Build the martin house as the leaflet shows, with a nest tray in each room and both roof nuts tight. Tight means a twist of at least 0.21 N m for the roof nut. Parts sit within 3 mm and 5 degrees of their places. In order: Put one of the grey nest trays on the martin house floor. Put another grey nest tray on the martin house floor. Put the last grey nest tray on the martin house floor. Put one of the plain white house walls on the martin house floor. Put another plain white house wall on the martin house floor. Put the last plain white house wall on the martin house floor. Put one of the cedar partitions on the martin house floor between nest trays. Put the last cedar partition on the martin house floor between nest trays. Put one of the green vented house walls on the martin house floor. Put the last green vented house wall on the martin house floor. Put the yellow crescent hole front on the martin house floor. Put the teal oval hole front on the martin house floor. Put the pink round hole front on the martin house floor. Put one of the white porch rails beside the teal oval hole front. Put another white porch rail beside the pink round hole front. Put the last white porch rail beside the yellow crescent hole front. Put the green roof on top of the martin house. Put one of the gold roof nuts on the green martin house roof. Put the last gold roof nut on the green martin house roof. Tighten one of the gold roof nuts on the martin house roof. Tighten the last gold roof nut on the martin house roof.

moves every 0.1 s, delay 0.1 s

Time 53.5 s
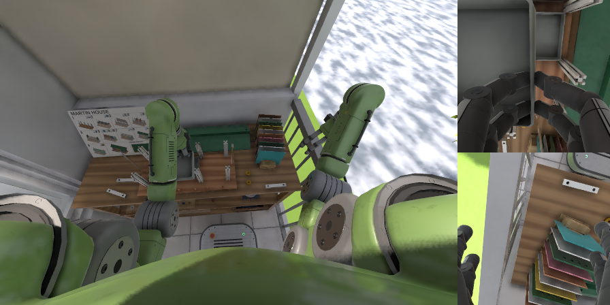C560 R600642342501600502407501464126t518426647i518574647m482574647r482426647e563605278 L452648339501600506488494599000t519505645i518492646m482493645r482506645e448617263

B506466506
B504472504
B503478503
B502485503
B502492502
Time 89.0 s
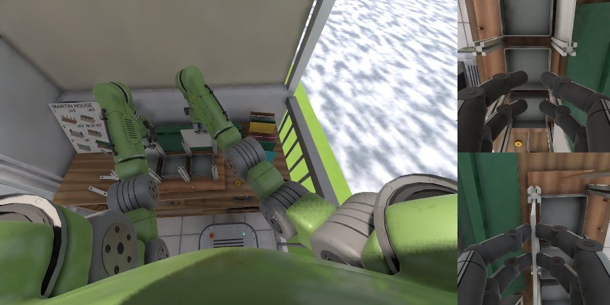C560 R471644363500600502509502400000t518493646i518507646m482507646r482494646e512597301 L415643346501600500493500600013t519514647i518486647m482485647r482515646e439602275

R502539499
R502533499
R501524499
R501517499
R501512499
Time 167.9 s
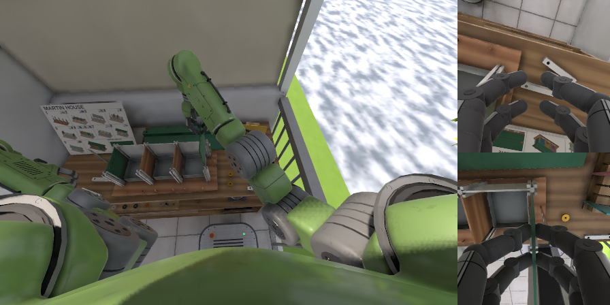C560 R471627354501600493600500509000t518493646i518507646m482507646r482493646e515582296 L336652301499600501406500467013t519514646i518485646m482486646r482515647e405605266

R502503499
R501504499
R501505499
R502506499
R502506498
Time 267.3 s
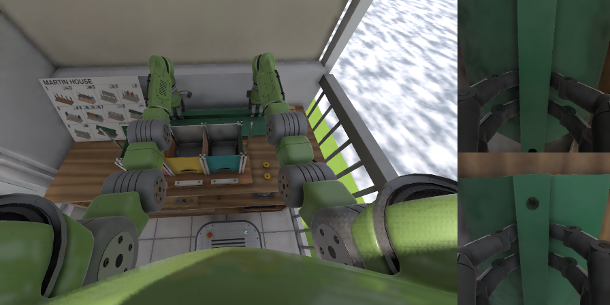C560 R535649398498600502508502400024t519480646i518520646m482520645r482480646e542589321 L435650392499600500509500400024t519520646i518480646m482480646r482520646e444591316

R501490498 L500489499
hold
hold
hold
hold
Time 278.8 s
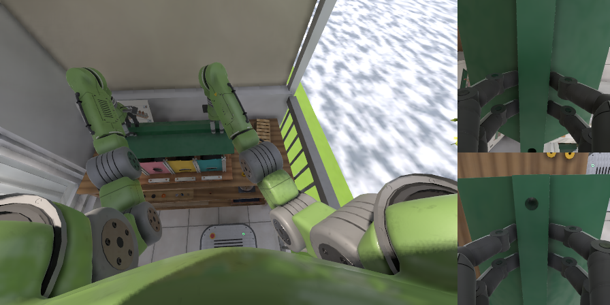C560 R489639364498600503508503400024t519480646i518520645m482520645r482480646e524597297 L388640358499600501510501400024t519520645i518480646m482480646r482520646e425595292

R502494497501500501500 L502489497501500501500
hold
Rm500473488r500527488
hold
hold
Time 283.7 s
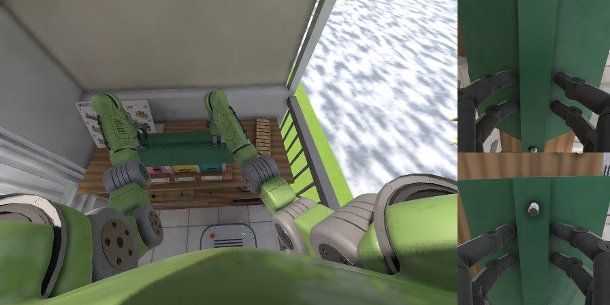C560 R489663364498600504508504400044t518470646i518530646m482530646r482470646e525610295 L388664358498600502509502400045t519531646i518470647m482470647r482531647e426609290

Ri500502501 Li500498500m500498500
Ri500501500
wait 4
R500499499 L503499499
hold
hold
hold
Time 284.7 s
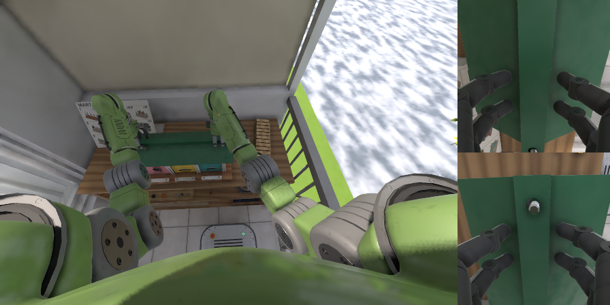C560 R489663364498600504508504400047t519468647i518532647m482532647r482468646e525610295 L388664358498600502509502400047t519532646i518468647m482468647r482532647e426609290

R502491499
R502483499
R502479499
R502479499
R508482500
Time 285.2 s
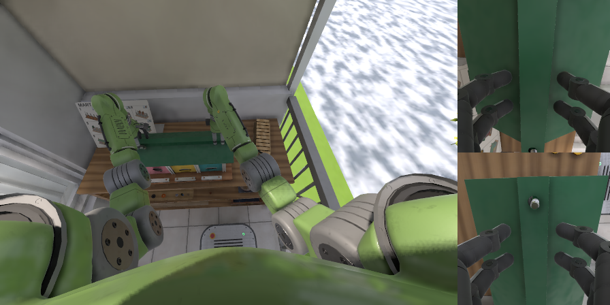C560 R489657364498600504508505400047t519468647i518532647m482532647r482468646e525608295 L388664358498600502509502400047t519532646i518468647m482468647r482532647e426609290

R515487501
R526491503
R535493504499500500500
R543497505
R549499507
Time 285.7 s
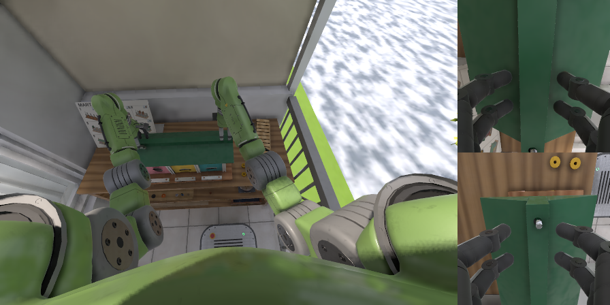C560 R499651366498600504508504400047t519468647i518532647m482532647r482468646e530605295 L388664358498600502509502400047t519532646i518468647m482468647r482532647e426609290

R550500508499500499500
R550501508
R551502507499500499500
R551502506
R546501506
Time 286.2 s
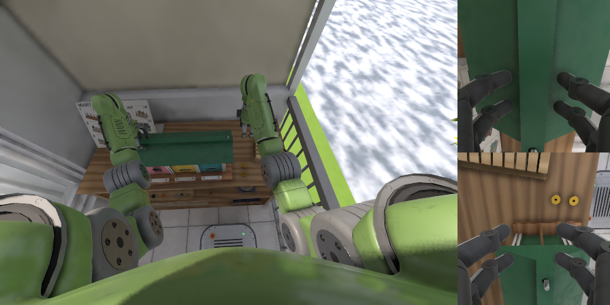C560 R526651371498600502508503400047t519468647i518532647m482532647r482468646e540605296 L388664358498600502509502400047t519532646i518468647m482468647r482532647e426609290

R539501505499500499500
R528500504
R518499503 L500498499
R509499501 L500491499
R503499500 L500483499
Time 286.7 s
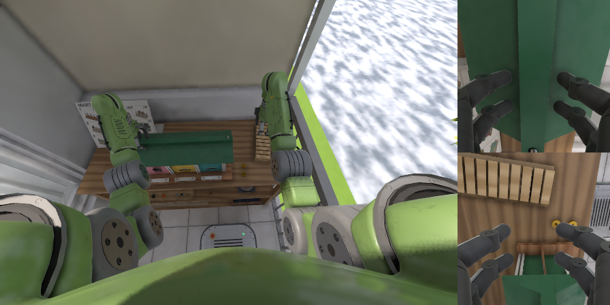C560 R544652374499600501508501400047t519468647i518532647m482532647r482468646e547604298 L388663358498600502509502400047t519532646i518468647m482468647r482532647e426609290

L501480498
L504480497
L511484498500502500500
L519489498500504500500
L530493497500505500500
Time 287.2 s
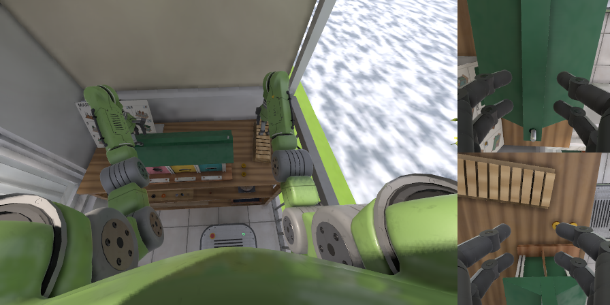C560 R545652374499600501508501400047t519468647i518532647m482532647r482468646e548604298 L391654357498600503507503400047t519532646i518468647m482468647r482532647e428606289

L539496496499507500500t500498500i500503500m500503500r500497500
L547496495499509500500i500504499m500504499
L553496495499510499500t500491499i500514497m500514497r500486497
L554497494499510499500t500497500i500502500m500502500r500498500
L553498492499510499500t500494499i500509499m500509499r500490498
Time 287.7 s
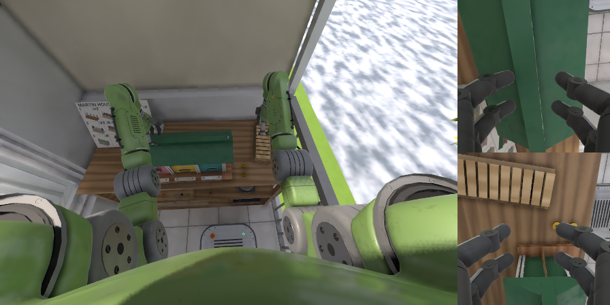C560 R545652374499600501508501400047t519468647i518532647m482532647r482468646e547604298 L414652356498600502492502400034t519526646i518477645m482476645r482524645e439608283

L552497491500510499500t500502501i500495502m500495502r500505502
L551497491500511499500r500504501
L551498489499510499500i500494501m500494501r500506501
L551500488499510500500
L552503488499510499500
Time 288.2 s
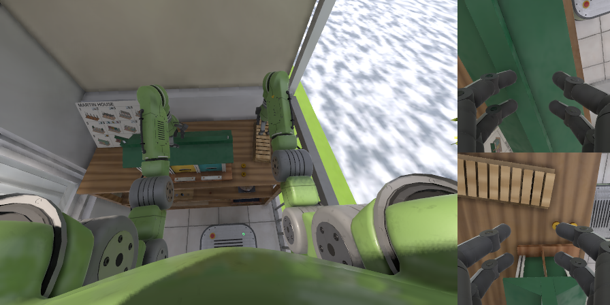C560 R545652374499600501508501400047t519468647i518532647m482532647r482468646e547604299 L439651352499600502475502403038t519527647i518473647m482473647r482527647e448610278

L552503489499509499500
L552505489499509499500
L551506489500510499500
L550509487500509499500
L550511485500509499500
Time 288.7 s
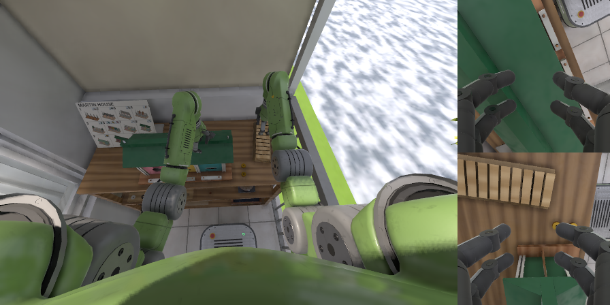C560 R544652374499600501508501400047t519468647i518532647m482532647r482468646e547604299 L470654346499600502456501410039t519528647i518472647m482472647r482528647e458614274

L549513484500509499500
L548515484500508499500
L546517482500508499500
Re500495500 L544519481500508499500
L540523482500508500500
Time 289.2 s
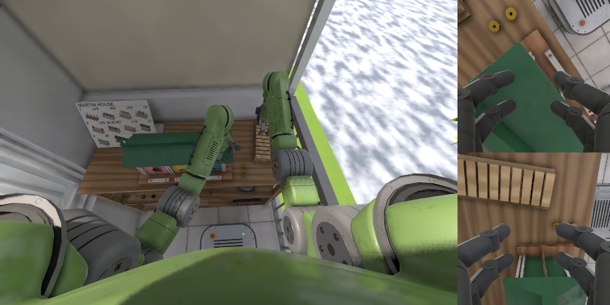C560 R544652374499600501508501400047t519468647i518532647m482532647r482468646e547604299 L494661339499600501443501417039t519528647i518472647m482472647r482528647e464619271

L536528485500509499500
L531535490500509499500
L527541494500509499500
L523545497500509500500
L520548499501508500500
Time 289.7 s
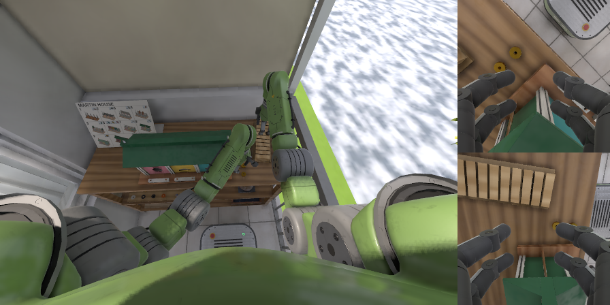C560 R544652374499600501508501400047t519468647i518532647m482532647r482468646e547603299 L513679333499600500431499428039t519528647i518472647m482472647r482528647e471626271

L517549502501508499500
L514548504501508499500
L509543505501507499500
L505537505501506498500
L504527504501504498500
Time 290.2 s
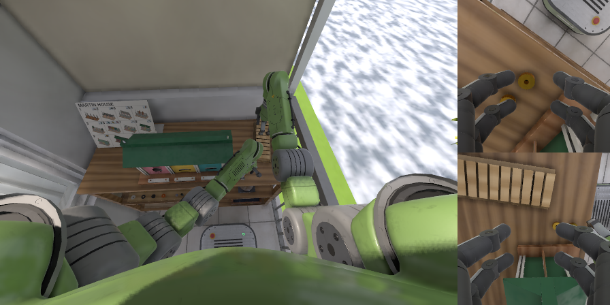C560 R544652374499600501508501400047t519468647i518532647m482532647r482468646e547603298 L523707334498600500420498440039t519528647i518472647m482472647r482528647e478629276

L502518502501503499500
L501509501
hold
hold
L498499499
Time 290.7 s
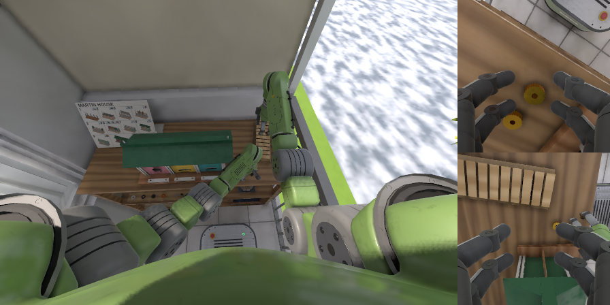C560 R544652374499600501508501400047t519468647i518532647m482532647r482468646e547603298 L524714336498600501418499443039t519528647i518472647m482472647r482528647e480629277

hold
hold
R498499499 L498499499
R497499499 L497500500
hold
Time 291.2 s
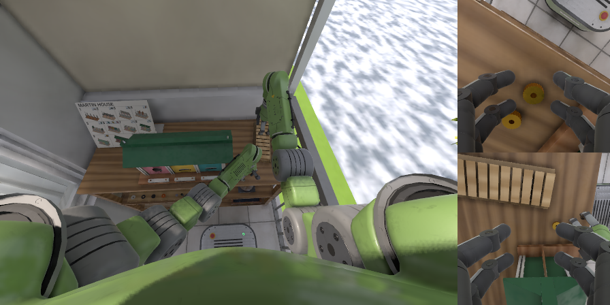C560 R544652374499600501508501400047t519468647i518532647m482532647r482468646e547603298 L524714336499600501418499443039t519528647i518472647m482472647r482528647e479629277

hold
hold
L499504499
L499509499
L499511499
L500510500
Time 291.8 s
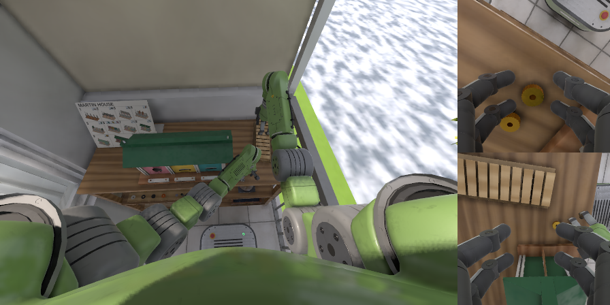C560 R544652374499600501508501400047t519468647i518532647m482532647r482468646e547603299 L524716336499600501418499443039t519528647i518472647m482472647r482528647e480629278

L499509498
L499506498
L499504498
hold
R499499498
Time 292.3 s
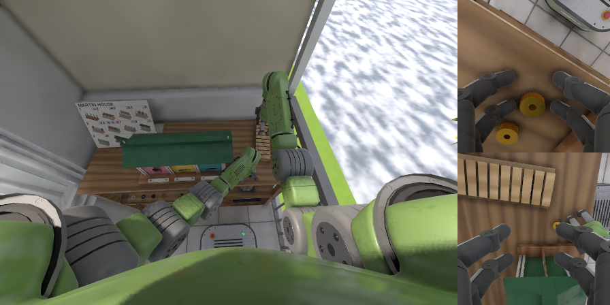C560 R544652374499600501508501400047t519468647i518532647m482532647r482468646e547603298 L524721336499600501418499443039t519528647i518472647m482472647r482528647e481629279

Lt500497500i500503500m500503500r500497500
Lt500495500i500509500m500509500r500492500
Lt500495500i500507500m500507500r500490500
Lt500495500i500505500m500505500r500495500
Lt500495500i500504500m500505500r500499500
Lt500498499i500503499m500504499r500496499
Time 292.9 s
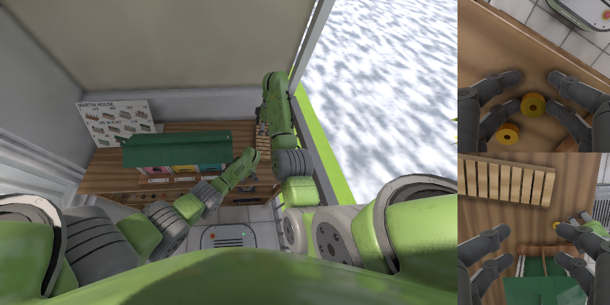C560 R544652374499600501508501400047t519468647i518532647m482532647r482468646e547603298 L524721336499600501418499443027t519522647i518479647m482478647r482521647e481629279

Lt500494498i500511496m500513496r500487496
Lt500489495i500518492m500520491r500479491
Lt500489496i500517493m500522491r500478491
Lt500494497i500509496m500520492r500480492
Lt499500500i500500501m500517493r500482493
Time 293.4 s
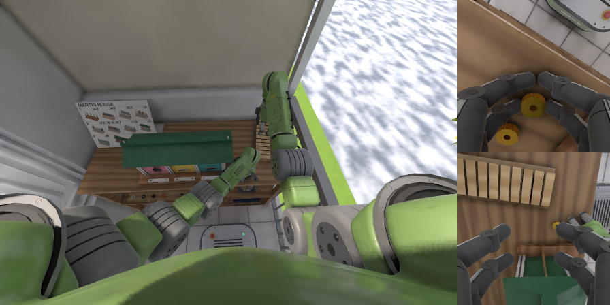C560 R544652374499600501508501400047t519468647i518532647m482532647r482468646e547603298 L524721336499600501418499443000t519510642i518496640m482480646r482520646e481629279

Lt500508504i500486506m500502500r500498500
L499498500i500486506m500503500r500497500
L498495500m500504500r500497500
L498491500t500502501m500505500r500495500
L499489500m500506499
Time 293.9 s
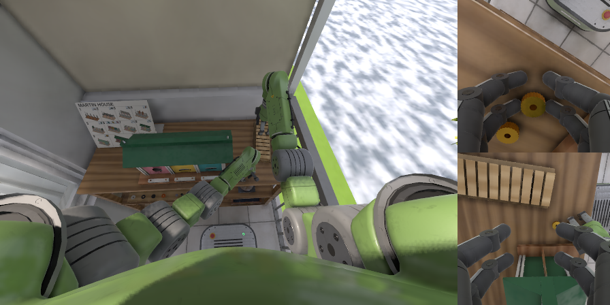C560 R544652374499600501508501400047t519468647i518532647m482532647r482468646e547603298 L524720336499600501418500443017t519517646i518484646m482479647r482521647e480629279

L500488499r500494499
Lm500507498r500493498
L499497499m500508498r500492498
L499499499
Lm500509497r500491497
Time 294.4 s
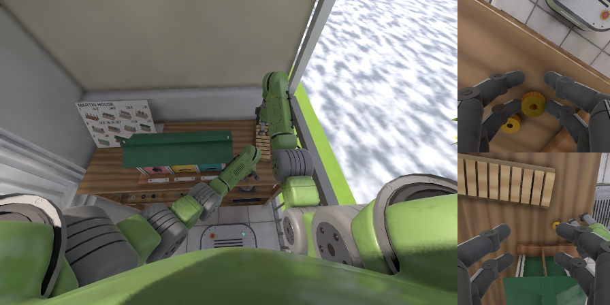C560 R544652374499600501508501400047t519468647i518532647m482532647r482468646e547603298 L524716336499600501418500443019t519518647i518483646m482480648r482521648e479629278

hold
Lm500510497r500490497
L499494499
L499487499m500510496r500490496
L496478498500499500500m500511496r500489496
L492469495500498500500
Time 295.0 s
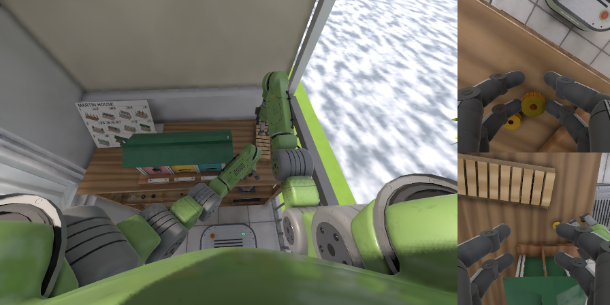C560 R544652374499600501508501400047t519468647i518532647m482532647r482468646e547603298 L524714336499600501418500443019t519518647i518483646m482480648r482520648e479629277

L487462490500497500500m500512496r500488496
L482458484500495500500
R498502497500497500500t500501500i500499500m500499500r500501500 L479458481500494500500
R496508496500492500500t500507499i500491499m500491499r500508499 L477459480500493500500m500513495r500487495
R493517494500485500500t500503500i500498500m500498500r500502500 L473461482499492501500r500486495
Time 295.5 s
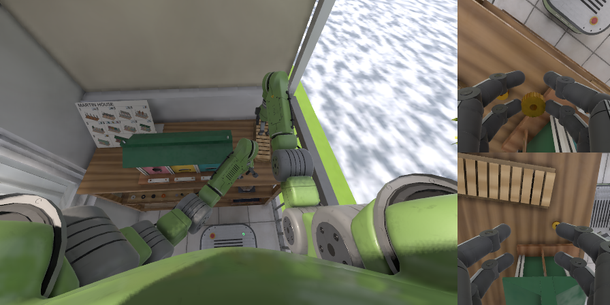C560 R544652374499600501510501401047t519468647i518532647m482532647r482468646e547603298 L516694330500600502422501437019t519518647i518483646m482480647r482520647e471631268

R490525493501479500500t500505499i500494499m500494499r500506499 L468463487499491501500m500514495
R488531492501474500500t500499500i500501500m500501500r500499500 L463467493499490501500r500486495
R488535490500469500500 L459471498499490501500m500515495r500485495
R487535489500467500500m500502501r500498501 L457474504499489501500
R486536488501467500500 L456476509499488501500
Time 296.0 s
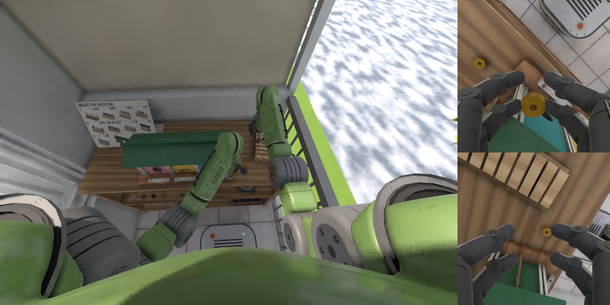C560 R538669370498600500556501417039t519472646i518527646m482527646r482472646e545611293 L496673325500600502435502424019t519518647i518483646m482480647r482520647e460628259

R486537489501467500500 L455478511499488501500m500516494r500484494
R486538489500467500500 L454482511499488501500
R487537489500467500500 L453484511499488501500m500517494r500483494
R487537489501467501500 L452483512499488501500
R488538488501467501500 L453483512500488502500m500518494
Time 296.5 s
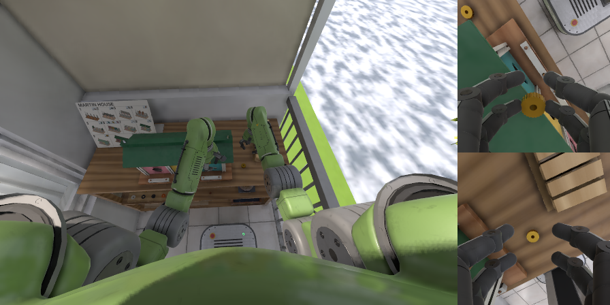C560 R531690366499600499594500467040t519472646i518528646m482528647r482472647e542618289 L472663330500600501454501411019t519518647i518483646m482480647r482520647e455622260

R488539487501467500500 L453483511500488502500r500482494
R488536489501470500500 L457485510500489501500r500482493
R489529491501474501500 L463487508500491501500m500519493r500481493
R492522492500479501500 L471489507500493501500
R495515494501485500500 L481492506500495501500
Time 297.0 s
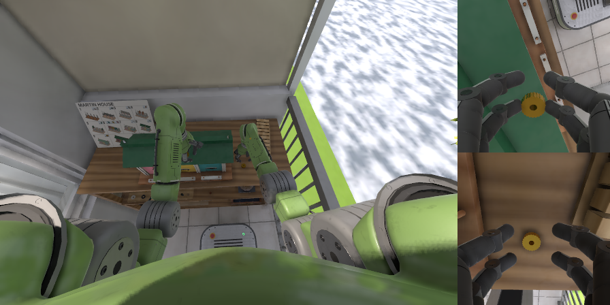C560 R525708361499600498598501518040t519472646i518528646m482528647r482472647e540622288 L451655336499600500471500404019t519518647i518483646m482480647r482520647e451618264

R497509497501492500500 L489495504500497501500m500520493r500480493
R499504497
hold
Lm500521492r500479492
hold
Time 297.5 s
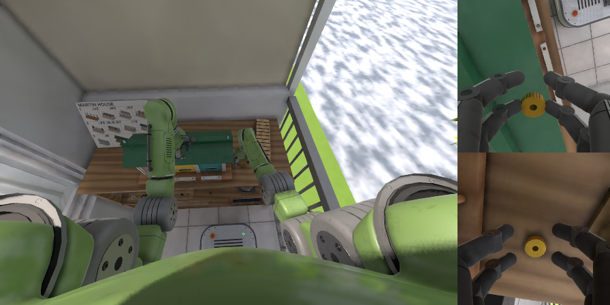C560 R523712359499600499595501532040t519472646i518528646m482528647r482472647e540623287 L445653338499600500476500403019t519518647i518483646m482480647r482520647e450616266

hold
Lm500522491r500478491
R501499500 L501499499
R501499500500499500500 L502499499
Lm500523491r500477491
hold
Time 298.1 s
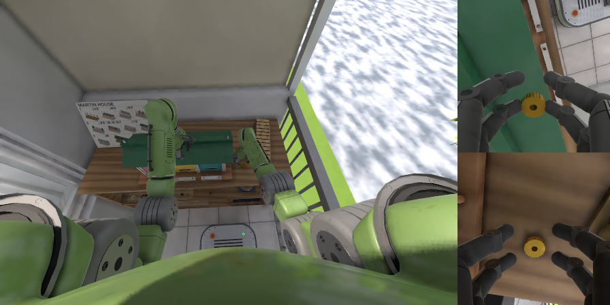C560 R523712360499600499594501533040t519472646i518528646m482528647r482472647e540623288 L446653338499600500476500403019t519518647i518483646m482480647r482520647e450616266

hold
R502504498 Lm500524490r500476490
R502509498
R501511498500501501500
R501511500 Lm500525490r500475490
R501510499500500500500
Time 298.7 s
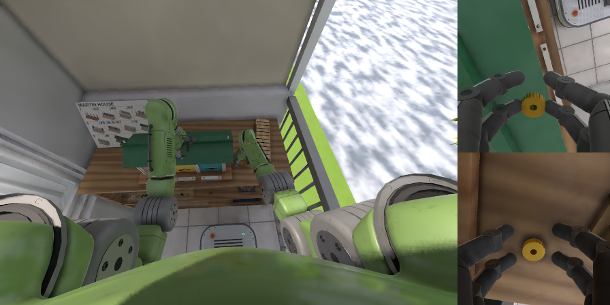C560 R523716359499600498595502532040t519472646i518528646m482528647r482472647e540624289 L446653338499600500476500403019t519518647i518483646m482481647r482520647e450616266

R501508499
R501505499 Lr500474489
L500499498m500526489
hold
Rt500502500i500498500m500497500r500503500
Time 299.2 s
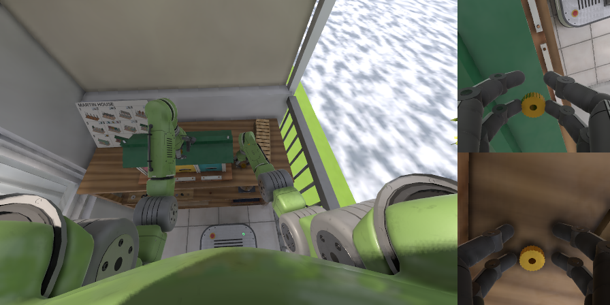C560 R524720359499600498595501532040t519472646i518528646m482528647r482472647e540625290 L446653337499600500476500403019t519518647i518483646m482481647r482519647e450616266

Rt500508500i500493500m500491500r500508500 Lm500527489r500473489
Rt500502500i500498500m500496499r500503499 Lr500473488
Rt500510497i500486496m500485495r500515495 Lm500527488
Rt500518493i500473490m500473489r500527489 Lr500472488
Rt500524490i500467484m500467484r500534484 Lm500528488
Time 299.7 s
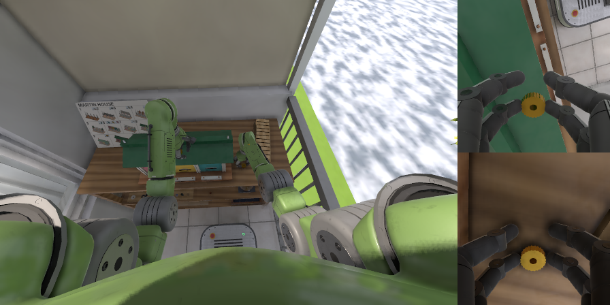C560 R524720359499600498595502532028t519478646i518522645m482521645r482478645e540625290 L446653337499600500476500403019t519518647i518483646m482481647r482519647e450616266

Rt500516493i500477489r500532485
Rt500507497i500490495m500470486r500530486 Lr500472487
Rt500505498i500494498m500474489r500526489 Lm500528487r500471487
Rt500503499i500496499m500476490r500524491 Lm500529487
Rt500502500i500498500m500478492r500522492
Rt500501500i500499500m500480493r500520493
